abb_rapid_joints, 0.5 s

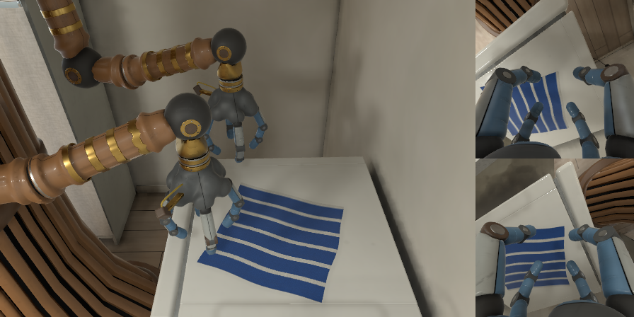R joints -12 -7 -3 113 0 -106 -93, 464 -141 136, 0 0 -100, -30 95 0, 90, tips 0 -60 179, 49 0 179, 0 49 179, -49 0 179. L joints -4 0 -9 107 0 -107 -63, 521 137 145, 0 0 -100, -23 97 0, 88, tips 0 59 179, 49 0 179, 0 -48 179, -49 0 179. Torso joints 665. Camera 583 -698 768, -5 78 -62, 100 3 -5
T_ROB_R: MoveAbsJ [-11.8,-7.1,-2.6,113.4,-0.4,-106.2,-93.4], vmax, fine, tool0;
T_ROB_R: g_MoveTo 89.6;
T_ROB_R: Set_thumb [0.0,-60.1,179.3];
T_ROB_R: Set_index [49.1,0.0,179.3];
T_ROB_R: Set_middle [0.1,49.1,179.3];
T_ROB_R: Set_ring [-49.1,0.0,179.3];
T_ROB_L: MoveAbsJ [-4.0,0.4,-9.4,107.0,0.0,-107.3,-63.2], vmax, fine, tool0;
T_ROB_L: g_MoveTo 88.1;
T_ROB_L: Set_thumb [0.0,59.4,179.2];
T_ROB_L: Set_index [48.6,0.0,179.2];
T_ROB_L: Set_middle [0.0,-48.3,179.2];
T_ROB_L: Set_ring [-48.5,0.0,179.2];
Set_torso [665.0];

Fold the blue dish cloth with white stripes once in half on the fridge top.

T_ROB_R: MoveAbsJ [-14.1,-9.3,-4.8,112.1,-0.9,-102.9,-94.0], vmax, fine, tool0;
T_ROB_R: g_MoveTo 60.2;
T_ROB_R: Set_thumb [0.0,-44.0,177.1];
T_ROB_R: Set_index [32.2,0.0,176.3];
T_ROB_R: Set_middle [0.1,32.2,176.3];
T_ROB_R: Set_ring [-32.2,0.0,176.2];
T_ROB_L: MoveAbsJ [-5.2,-1.1,-10.3,104.5,-0.3,-103.4,-112.2], vmax, fine, tool0;
T_ROB_L: g_MoveTo 59.6;
T_ROB_L: Set_thumb [0.0,43.5,177.2];
T_ROB_L: Set_index [32.0,0.0,176.2];
T_ROB_L: Set_middle [0.0,-31.7,176.2];
T_ROB_L: Set_ring [-32.0,0.0,176.2];
